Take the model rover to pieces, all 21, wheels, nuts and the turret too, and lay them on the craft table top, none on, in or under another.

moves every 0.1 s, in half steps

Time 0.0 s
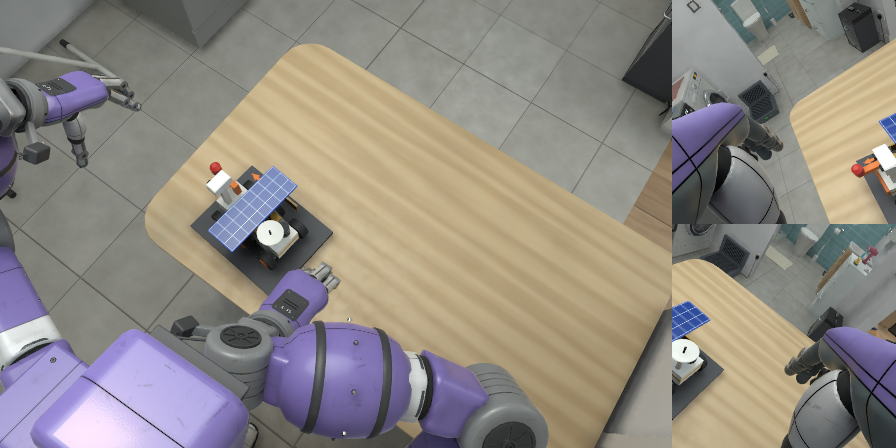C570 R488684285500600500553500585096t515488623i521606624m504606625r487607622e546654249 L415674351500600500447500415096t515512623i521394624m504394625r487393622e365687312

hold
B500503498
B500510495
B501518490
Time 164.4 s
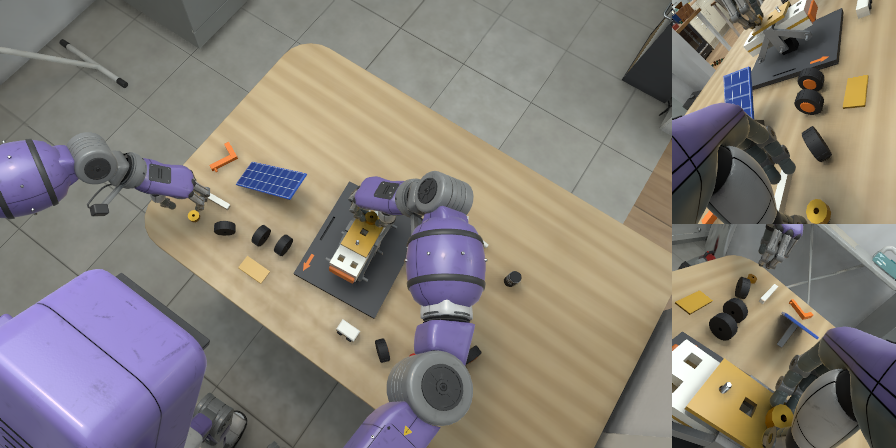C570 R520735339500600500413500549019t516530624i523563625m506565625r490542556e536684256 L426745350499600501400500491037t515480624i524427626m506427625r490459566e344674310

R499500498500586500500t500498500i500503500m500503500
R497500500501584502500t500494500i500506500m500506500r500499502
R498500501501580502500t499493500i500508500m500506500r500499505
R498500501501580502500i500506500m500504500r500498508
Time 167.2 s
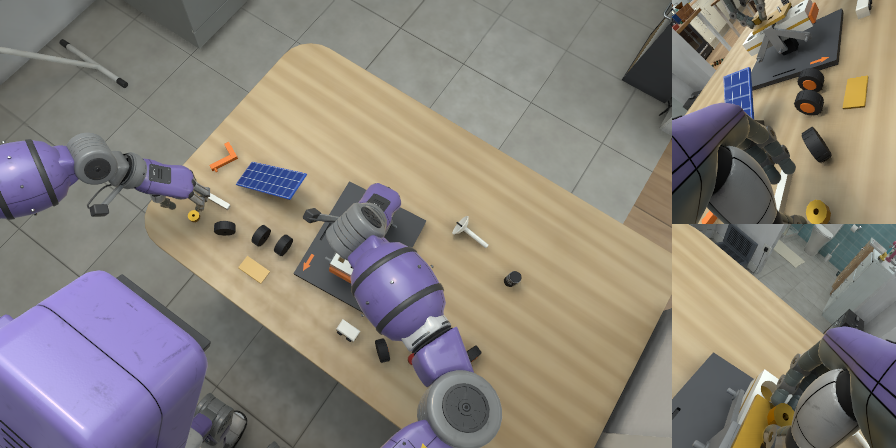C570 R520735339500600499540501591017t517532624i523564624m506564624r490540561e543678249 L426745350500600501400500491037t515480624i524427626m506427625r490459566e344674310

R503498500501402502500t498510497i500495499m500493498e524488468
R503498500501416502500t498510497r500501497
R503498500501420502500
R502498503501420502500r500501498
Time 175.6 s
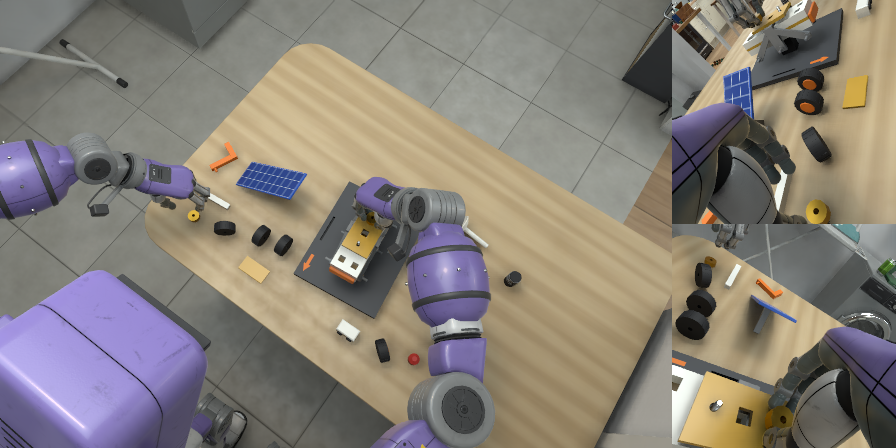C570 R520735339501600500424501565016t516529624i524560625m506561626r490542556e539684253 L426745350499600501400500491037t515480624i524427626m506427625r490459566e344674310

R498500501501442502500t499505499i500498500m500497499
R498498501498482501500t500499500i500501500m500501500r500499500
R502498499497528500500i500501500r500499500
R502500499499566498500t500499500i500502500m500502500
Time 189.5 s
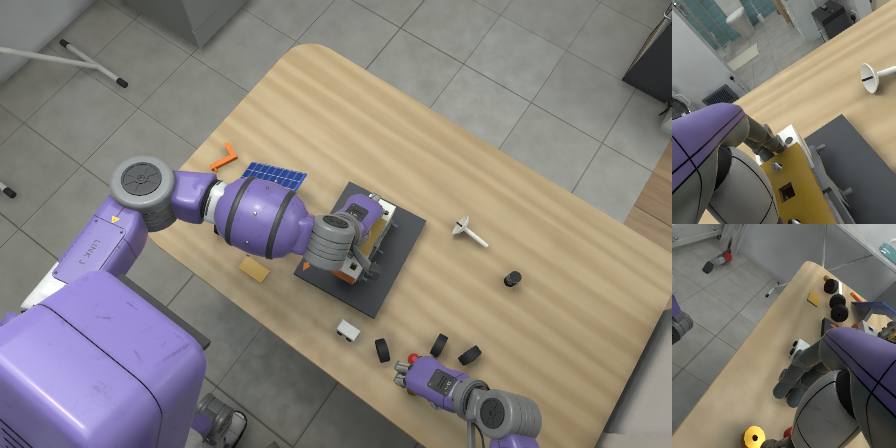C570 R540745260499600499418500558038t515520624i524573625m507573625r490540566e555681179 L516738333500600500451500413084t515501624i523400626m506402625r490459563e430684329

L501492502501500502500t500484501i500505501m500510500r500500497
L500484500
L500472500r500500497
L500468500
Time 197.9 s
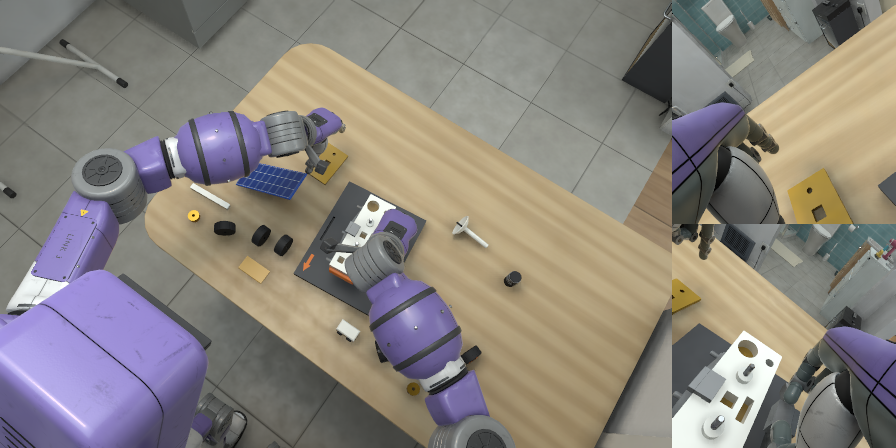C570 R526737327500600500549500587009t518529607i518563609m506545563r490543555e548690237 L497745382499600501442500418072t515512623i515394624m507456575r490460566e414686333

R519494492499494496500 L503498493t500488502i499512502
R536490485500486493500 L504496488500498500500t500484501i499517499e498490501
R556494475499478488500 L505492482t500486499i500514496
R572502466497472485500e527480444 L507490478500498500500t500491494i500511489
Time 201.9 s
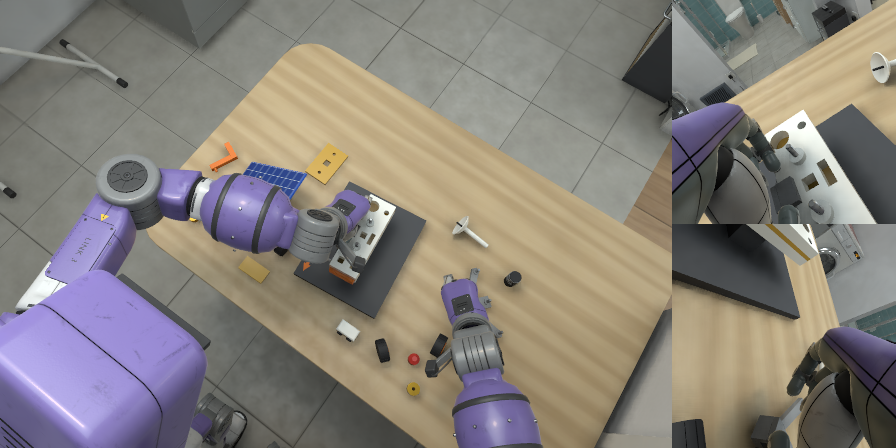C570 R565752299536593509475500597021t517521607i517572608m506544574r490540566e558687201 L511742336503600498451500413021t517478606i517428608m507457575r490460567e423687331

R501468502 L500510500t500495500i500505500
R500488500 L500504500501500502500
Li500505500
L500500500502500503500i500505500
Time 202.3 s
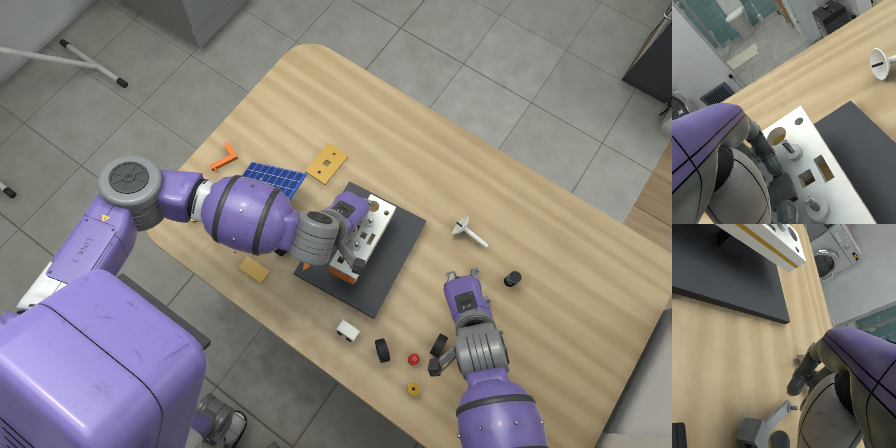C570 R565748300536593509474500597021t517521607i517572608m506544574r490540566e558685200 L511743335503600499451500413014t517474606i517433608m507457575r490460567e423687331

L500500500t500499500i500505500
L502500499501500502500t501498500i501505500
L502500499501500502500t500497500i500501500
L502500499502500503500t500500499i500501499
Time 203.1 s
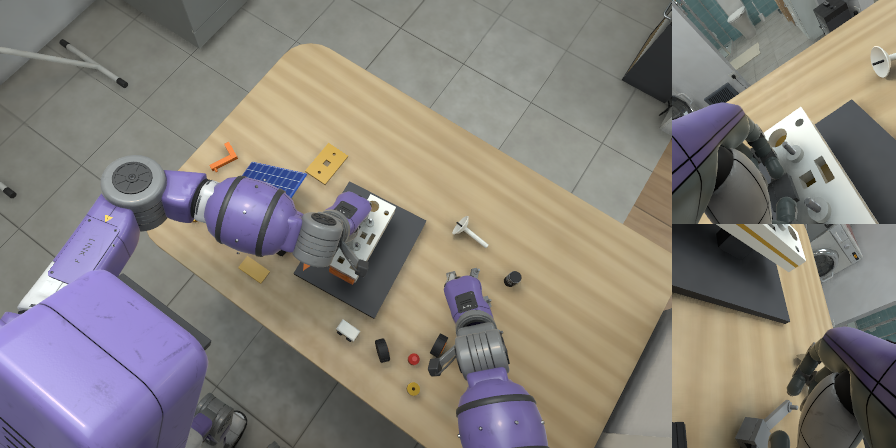C570 R565748300536593509474500597021t517521607i517572608m506544574r490540566e558685200 L511742335500600501451501413010t517471606i518437608m507456572r490460564e425687331

L489478505m500500497r500500497
L470478516m500500497r500500497
L467484519i501507497m500500497r500500497
L481492511
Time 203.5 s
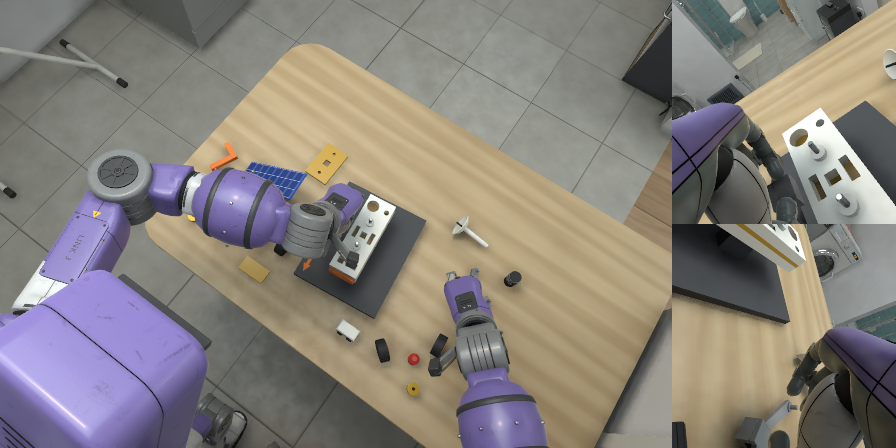C570 R565748300535593509474500597021t517521607i517572608m506544574r490540566e558685200 L507738338500600501451501413010t517471607i518437608m507456569r490460561e420685332

Lm500500497r500499497
hold
Lm500500497r500499498
Rt500500501i499501502m500500501
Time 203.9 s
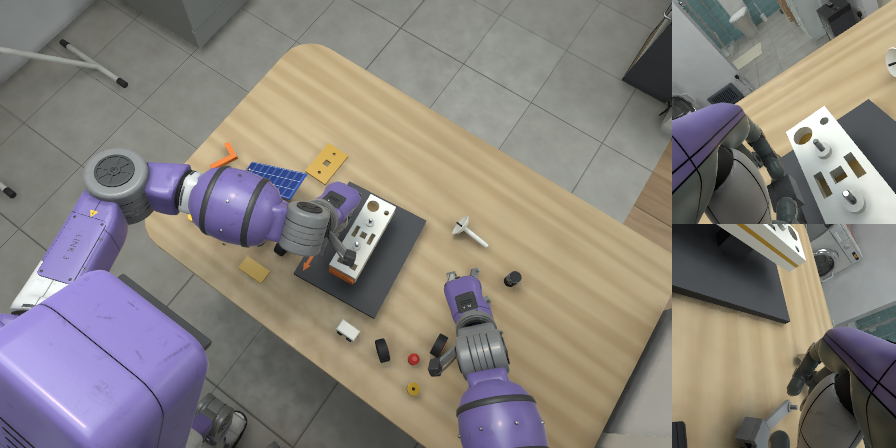C570 R565748299536593509474500597021t517521607i517572608m506544574r490540566e558685200 L506737338500600501451501413010t517471607i518437608m507456565r490459557e419684332

Rt501495508i500508510m499501512 Lm500499498r500499499
Rt502484516i501520516m499512533 L500500500
Rt499473515i505528513m499541547
Rt500474508m501555537
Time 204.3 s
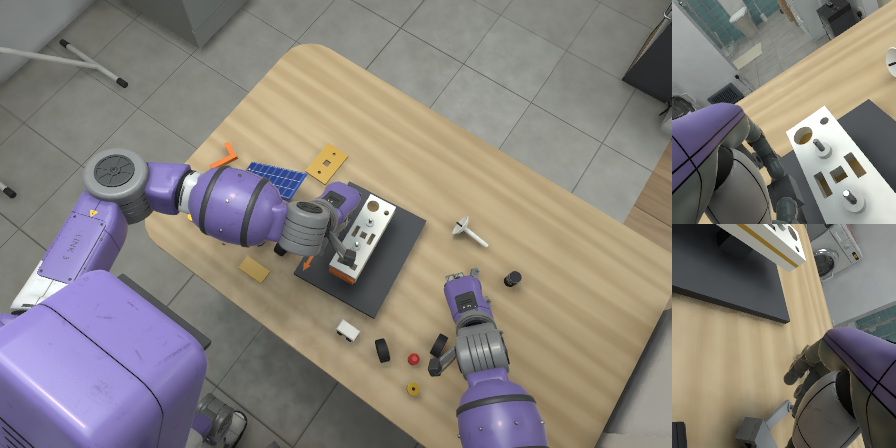C570 R565748299536593509474500597068t517500624i519599625m505567618r490540566e558685200 L506737338500600501451501413010t517471607i518437608m507455563r490458556e419684332

Rt498482501i505511500m501544518
Rt498492498i503504499m501527502
Rt498497499
hold
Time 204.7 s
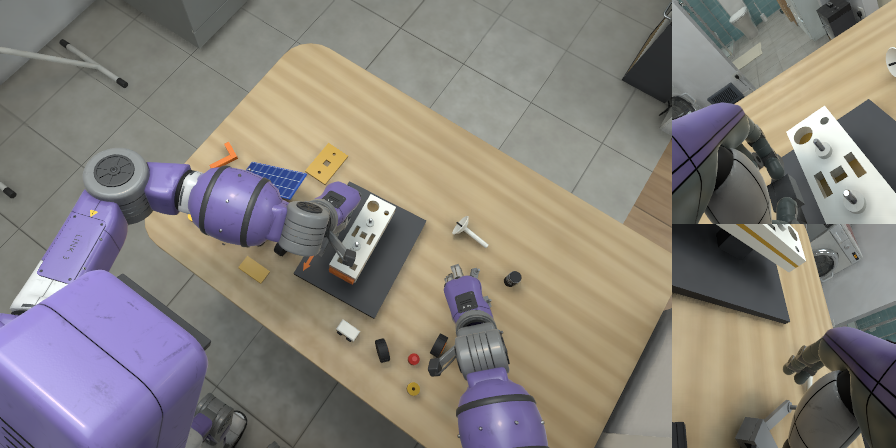C570 R565748300536593509474500597096t515488623i523605624m506605626r490540566e558685200 L506737338500600501451501413010t517471607i518437608m507455563r490458556e419684332

R500498500t500509501i501494501m500497499 L501496504
R498490501500498503500t500510502i500491501m500490500 L504486517501502502500
R497482502500494503500t500509501m500489500 L511478534502506503500e504478502
R495476503497492502500t500505500i500495500m500494500 L519482562505510507500e513476501
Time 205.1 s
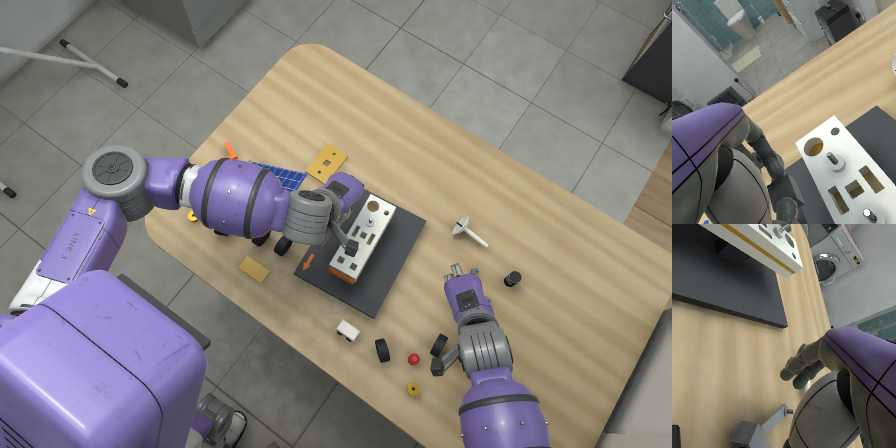C570 R565746300534593510473500596085t515497625i523597625m506597625r490540566e558684200 L507735342499600501449501414010t517471607i518437608m507455563r490458556e420682333

R492472506497490502500t500502500i500499500m500499500 L521492585507514507500e516484498
R489466508496488505500t500506500i500496500m500498500r500500499 L506498599507516507500
R485460510496486505500t500501500i500498500r500500501 L487500602509516509500
R480458514496486505500 L471500601510516507500
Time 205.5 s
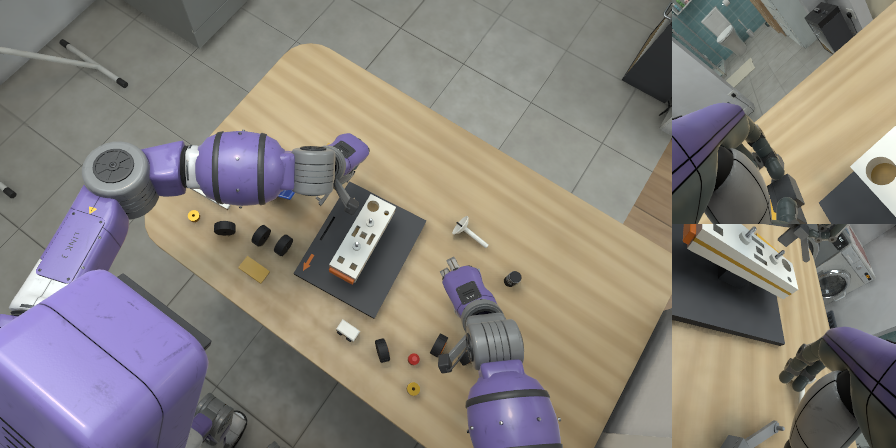C570 R562737302530595510463502593076t515502624i523593625m506593625r490540566e558681202 L508734365492599508439501421010t517471607i518437608m507455563r490458556e421680333

R477458516495484506500r500500501 L462500598510516507500
R474462518495484506500 L456500594509516506500
R470466524496484508500 L452500595507516507500e479492505
R466472524496484508500 L450502589509516509500e483492504
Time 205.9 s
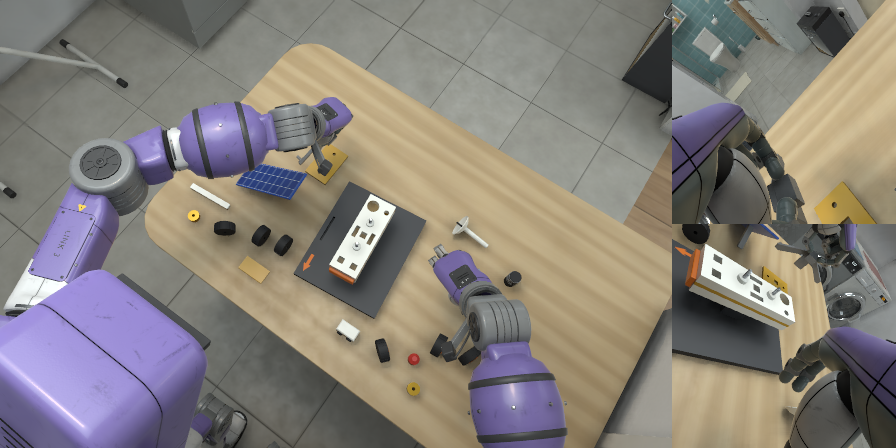C570 R555730306524596510452503588077t515501624i523593625m506593625r490540566e559679207 L498734385488598515430502429010t517471607i518437608m507455563r490458556e417679334

R464476525495484506500 L447500589510516507500e485496503
R462482527495484506500 L445504585510516507500
R461484528495484506500 L441504583510516507500
R460490526495486506500 L437514577509516509500
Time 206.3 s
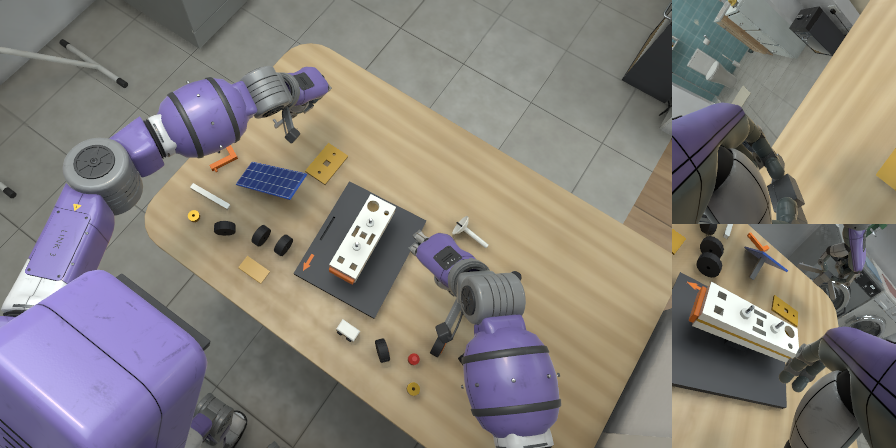C570 R548726311519598509443504582077t515501624i523593625m506593625r490540566e558678215 L487734402485596522422502437010t517471607i518437608m507455563r490458556e415679334

R461492528496486505500 L432518563509516509500
R459496529496484505500e491496543 L425536526509516509500
R459498529495484506500 L428550492509514509500
R458498527495484506500 L449558480507512507500e440516501
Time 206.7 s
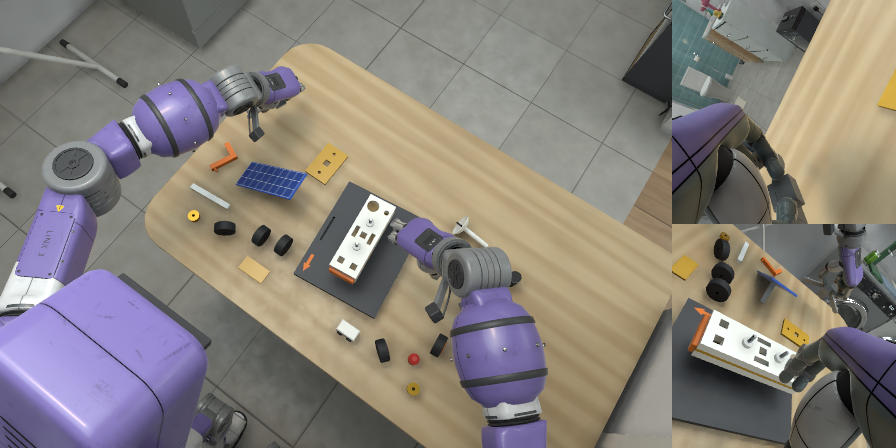C570 R538725318514599507432504574077t515501624i523593625m506593625r490540566e556677224 L470743408481593531415500447010t517471607i518437608m507455563r490458556e405683335

R458500527496484508500 L470554482505510504500
R461504528496486508500 L489542488
R459502529495484506500 L497532492
R456500528496484505500 L511518480
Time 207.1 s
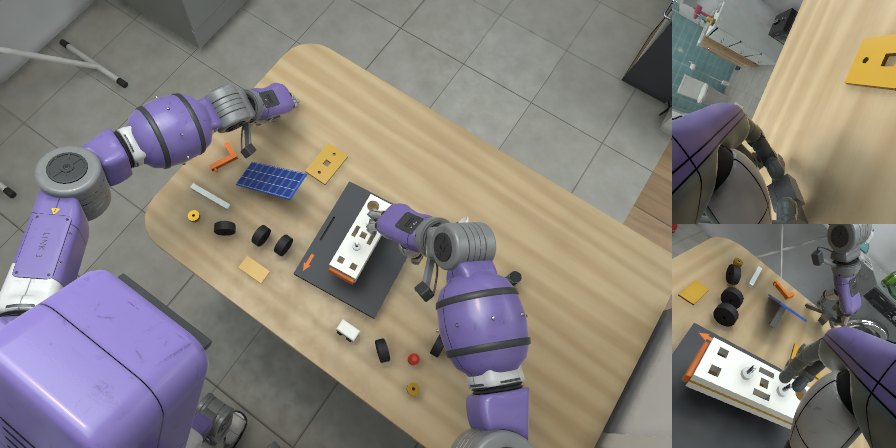C570 R529725324508600505424503565077t515501624i523593625m506593625r490540566e552679234 L468751406481593533413500450010t517471607i518437608m507455563r490458556e400686334

R456502528496484505500 L520514466
R459504529496484505500 L523516459
R459506529496484505500 L522524462
R462514527495486506500 L518532470
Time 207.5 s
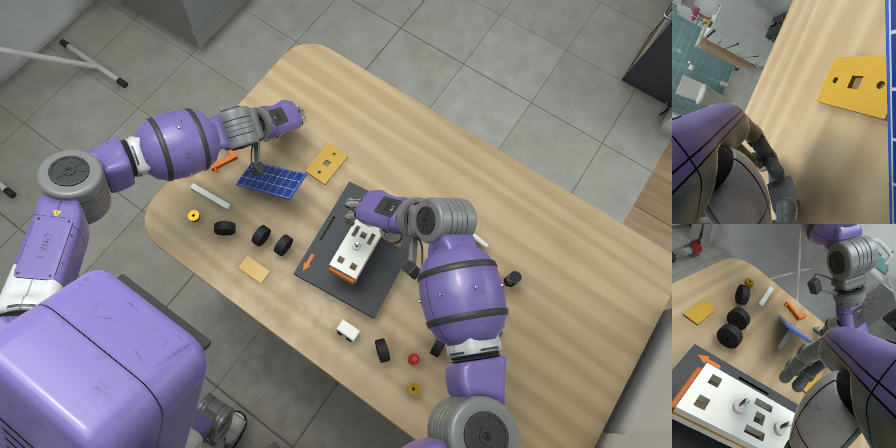C570 R519726330503600502417501555077t515501624i523593625m506593625r490540566e546680244 L473756398481593533413500450010t517471607i518437608m507455563r490458556e400688334

R471520521496488505500e474506536 L514532478
R482524513498488504500e481506525 L508530484
R492526506498492504500 L505524489
R498526501 L503518493
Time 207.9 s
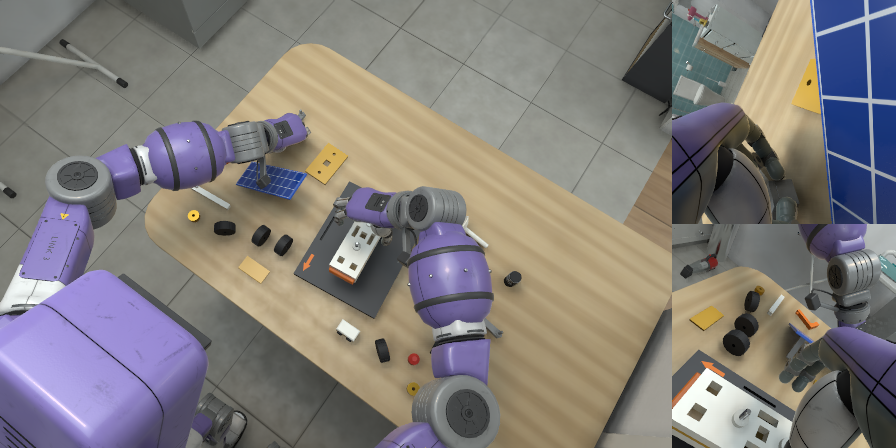C570 R516732332500600500413500549077t515501624i523593625m506593625r490540566e542682250 L475761395481593533413500450010t517471607i518437608m507455563r490458556e401692333

R498518501500498500500 L503508498t500496498i501505498r500499500
L502506499501500502500t500499499i500502499r500499500
R500504500 L500504500t500501500i500499500r500501500
Lt500502500i500498500r500501500
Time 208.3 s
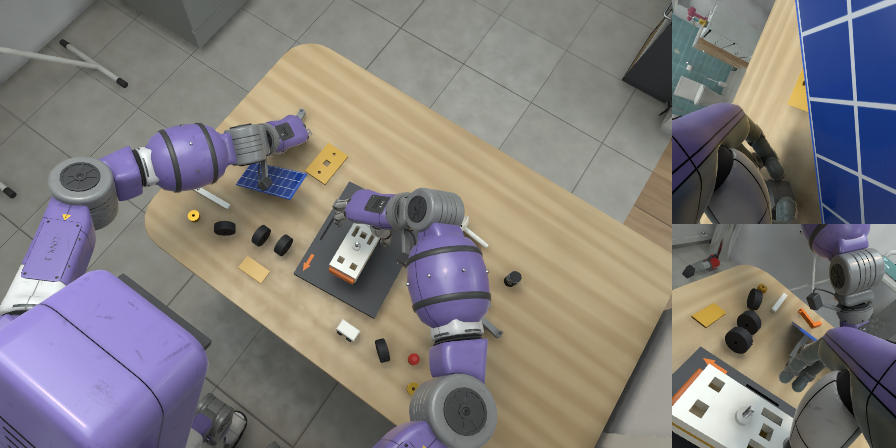C570 R516734332500600500413500549077t515501624i523593625m506593625r490540566e541684250 L475762394481592533413500450010t517472607i518436608m507455563r490458556e401693333

Lt500503500i500497500
Lt499505500i499494500m500501503r500501503
Lt499506500i499493500m500500506r500501505
Li499494499m500500506r500502506
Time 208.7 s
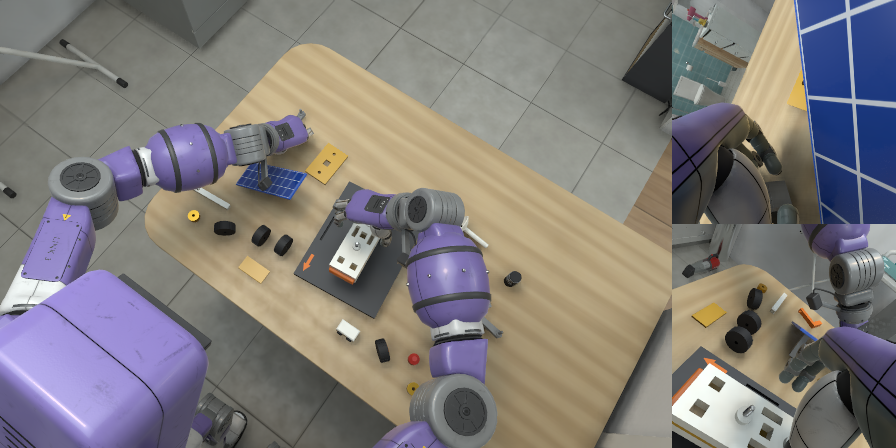C570 R516734332500600500413500549077t515501624i523593625m506593625r490540566e541684250 L475763394481592533413500450020t516478607i517430608m507456567r490459560e401693333

Lt500502499i500497499m500500506r500501506
R500512500502500499500 L500490497m499501505
R499532498505500497500 L504476492r500500503e495482503
R499542498505500497500 L504458492m500500502
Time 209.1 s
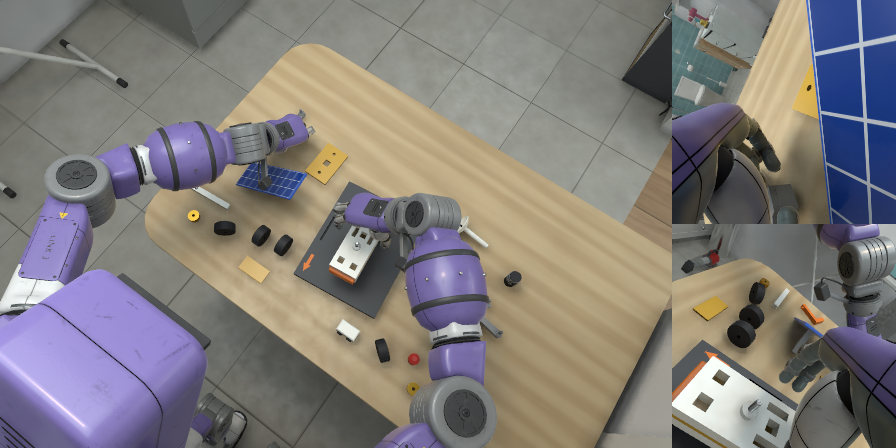C570 R516738332502600502413500549077t515501624i523593625m506593625r490540566e541685250 L476759393481592533413500450021t516479606i517428607m506457573r490460565e401691333

R500536500504500499500 L504444492m500500501
R500526500504500499500 L502444496
R500516500502500499500t500501500i500499500m500499500 L501454502
R501508502t500506500i500493500m500494500 L500472503
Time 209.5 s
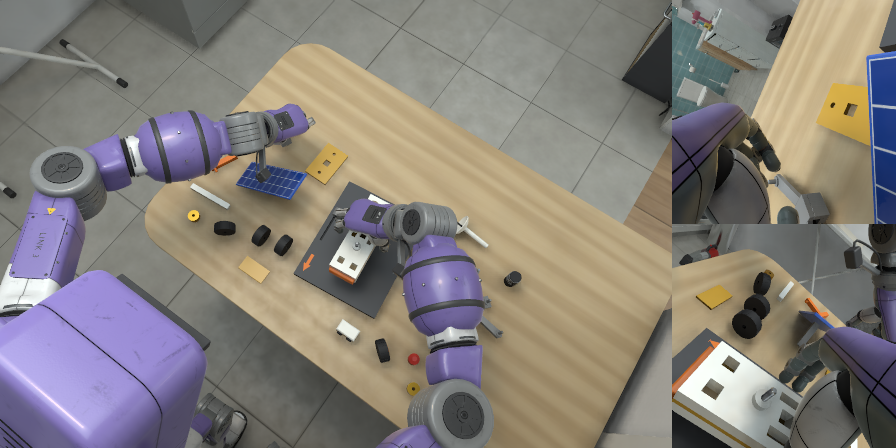C570 R516743332502600504413500549076t515501624i523593625m506593625r490540566e541688249 L476748393481592533413500450021t516479606i517428607m506457574r490460566e398686334

R501504502498500501500t500512500i500488500m500488500
Rt500512500i500488500m500488500
R500500500497500502500t500511500i500488500m500488500 L500500500
Rt499500500i500493500
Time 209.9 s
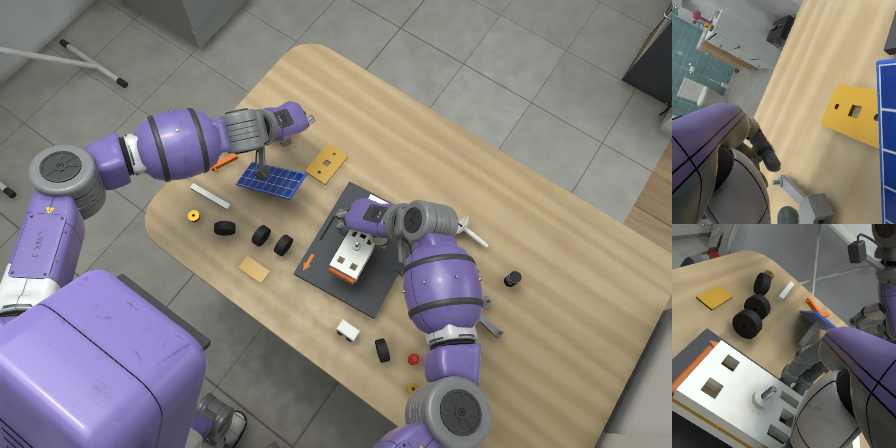C570 R516743332501600502413500549054t515511625i524580626m506580626r490540566e540689249 L476748393481592533413500450021t516479606i517428607m506457574r490460566e398685334

Rt500506500i500498500m500498500r500500499
R502500499497500500500t501514499i500497500m500497499r500500497
R502500499496500501500t501520498i499495499m500495498
R500496500t501517498i499493499m500493498r500500497
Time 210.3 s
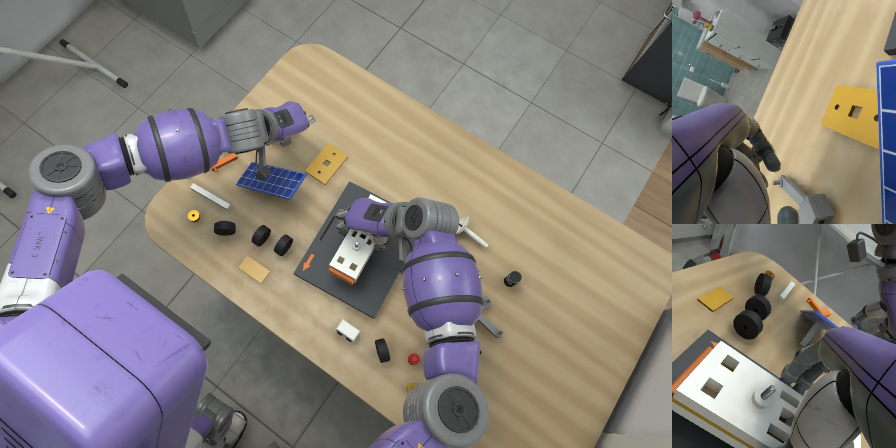C570 R516743332500600500413500549053t515513625i523581625m506581625r490540564e540689250 L476748393481592533413500450021t516479606i517428607m506457574r490460566e398685334

R500490500t501518498i499489499m500490498r500500497
R500478500
R500468500r500500497
R500472500t501518497
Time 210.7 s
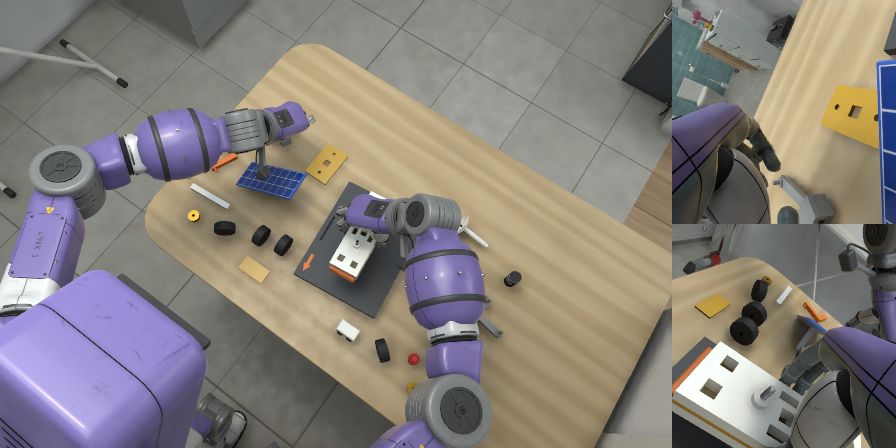C570 R516738332501600500413500549053t515512625i523580626m506580625r490540560e540687250 L476748393481592533413500450021t516479606i517428607m506457574r490460566e398685334

Rr500501497
hold
hold
R507478495i500491499r500501498
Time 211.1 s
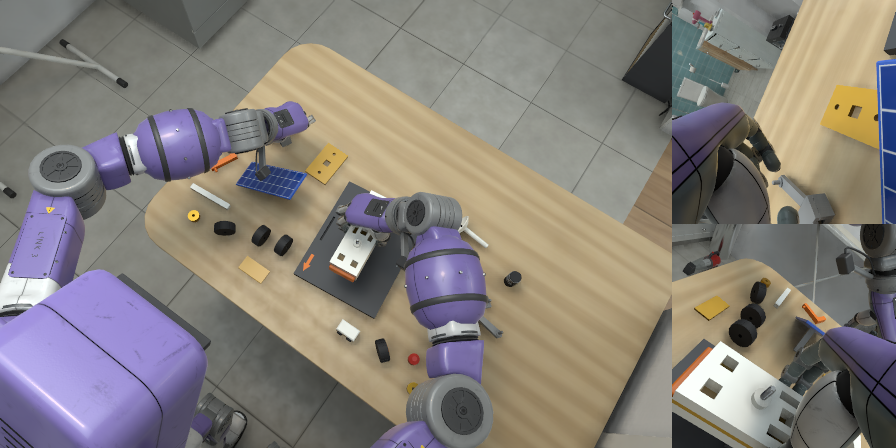C570 R516738332500600500413500549053t515512624i523580626m506580625r490541558e540686250 L476748393481592533413500450021t516479606i517428607m506457574r490460566e398685334

R515460487
R543462467e530478466
R567480446e539486448
R582492435498502501500e539494438
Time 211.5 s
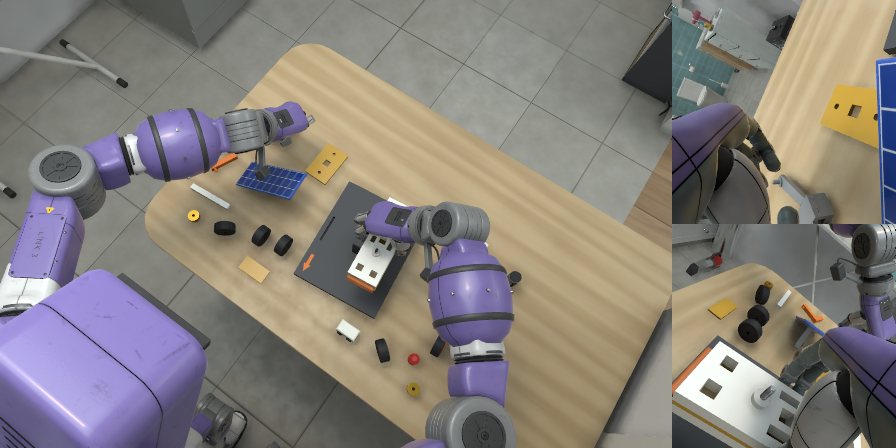C570 R527731324501600500413500549053t515512624i524580626m506580625r490542556e546683244 L476747393481592533413500450021t516479606i517428607m506457574r490460566e398685334

R585500430e535500436
R582516432e529508440
R577532439e521512446
R558560454e509524464
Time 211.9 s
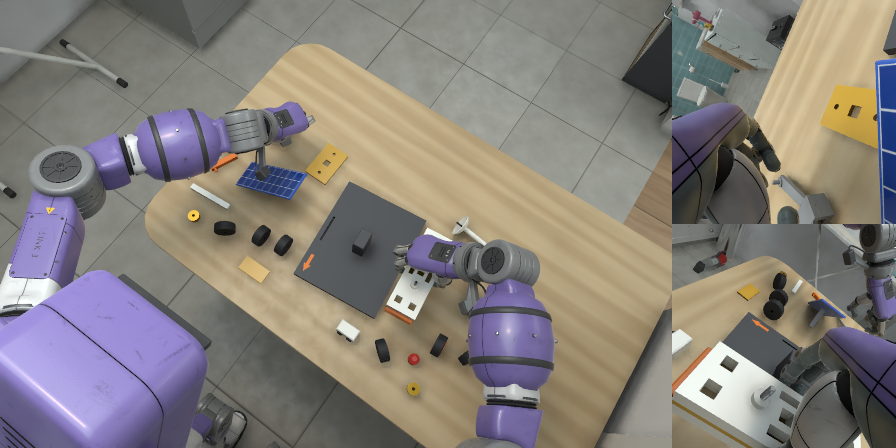C570 R544736310500600500413500550053t515512624i524580626m506580625r490542556e553684230 L476748393481592533413500450021t516479606i517428607m506457574r490460566e398686334

R540582470500502500500e499534481
R520584483e494536495
R510572493e491532504
R503554498t502518498i499491499r500501500e490524507
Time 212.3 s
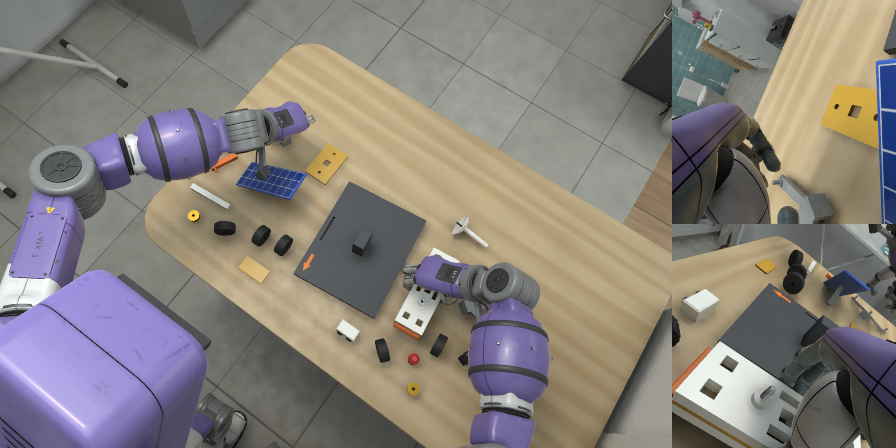C570 R548753307500600500414500550053t515512624i524580626m506580625r490542556e552691228 L476748393481592533413500450021t516479606i517428607m506457574r490460566e398685334

R502532499e495516506
R500518500e497508502
R500512500t501514499i499493499m500493499e500504503
R500504500498500501500t500505500i500498500m500498500
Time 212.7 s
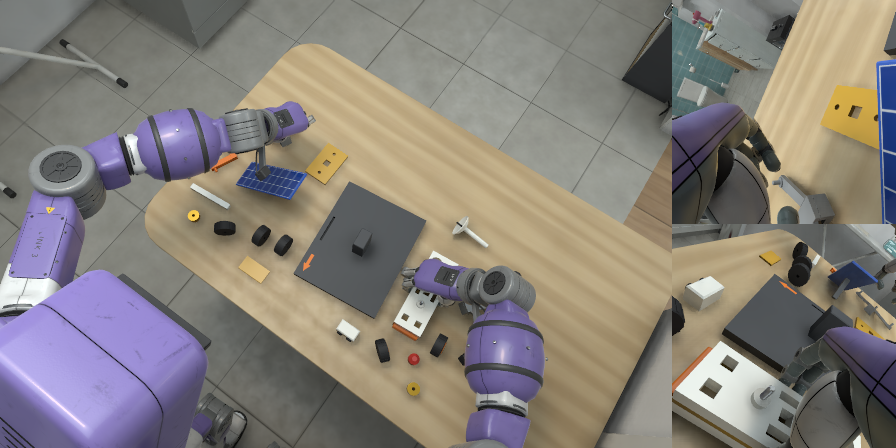C570 R548757307500600500414500550053t516512625i524580625m506580625r490543556e551694229 L476748393481592533413500450021t516479606i517428607m506457574r490460566e398685334

R500502500t499500500i500501500m500501500
Rt500499500i500502500m500502500
Rt500499500i500502500m500502500
Rt500498500i500502500m500502500
R500500500t500495500i500505500m500505500r500499501
Rt500490500i500510500m500510500r500498505
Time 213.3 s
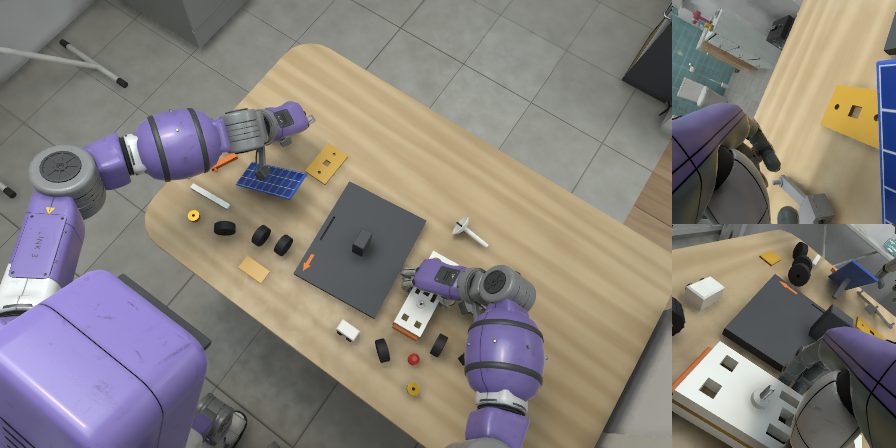C570 R548757307499600499414500550061t516508625i524584626m506584625r490543556e550694230 L476748393481592533413500450021t516479606i517428607m506457574r490460566e398685334

R500486500t499492500i500509500m500509500r500497507 L500484500t499506501i499494500
R500460500m500506500r500498506 L499458498t498511508i498489508
R500432500t499497500i500503500m500504500r500499505 L499430498t499514514i498484516e488464504
R500416500t500493500i500508500m500508500r500500503 L499410498t499515516i499484516e492454506
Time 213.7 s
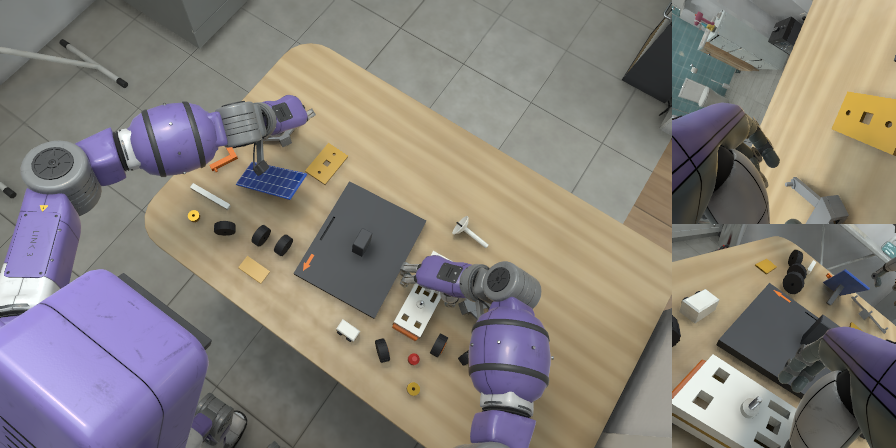C570 R548749307499600499414500550078t515500625i524593626m507593626r490540564e552690228 L476739393481592533413500450037t515489614i515416617m506457574r490460566e397682335

R500406500t500488499i500509500m500513500 L500408500t500518510i500484508e492456503
R500404500i500508499 L500420500t503516504i501489502
R500408503i500505499 L500442500t501511500i501490499
R500426500 L500476500t500507499
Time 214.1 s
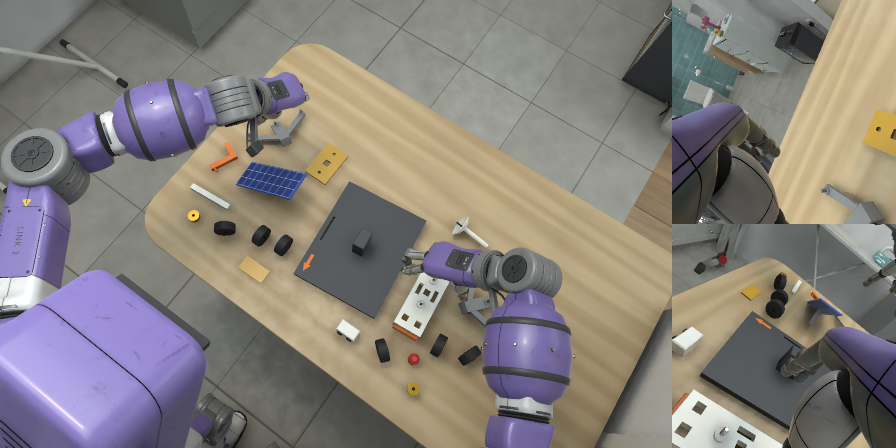C570 R548729307500600499414500550096t515489623i524603625m507606626r490540566e554682227 L476723393481592533413500450067t517509624i515397625m506457574r490460566e395674335

R501448502t500499500i500503499 Lt498503499
R501474502
L500500500
hold
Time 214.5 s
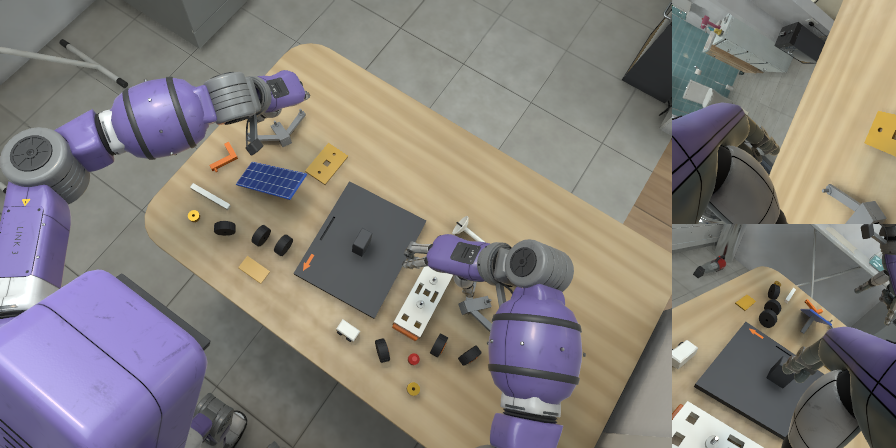C570 R548722307499600499414500550096t515488623i524606624m507606626r490540566e554679228 L476722393481592533413500450070t515512623i515396624m506457574r490460566e395674335

hold
hold
hold
hold
